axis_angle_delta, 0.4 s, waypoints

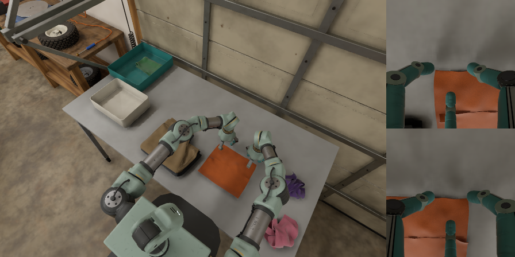R 652 -85 850, 3 0 -100, -50 -86 -2, 59, tips 0 -37 147, 33 18 146, -33 19 147. L 659 96 849, 4 0 -100, 49 -87 2, 59, tips 0 38 147, 33 -19 147, -33 -19 146. Base. Camera 30 -130 1959, 45 33 -83, 58 -81 0

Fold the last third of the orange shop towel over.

right position: 0.0 -0.1 -1.2; thumb: 0.0 0.0 0.0; index: 0.0 0.0 0.0; middle: 0.0 0.0 0.0
left position: -0.5 0.2 -0.9; gripper: 5.9; thumb: 0.0 0.0 -0.1; index: 0.0 0.0 0.0; middle: 0.0 0.0 0.0
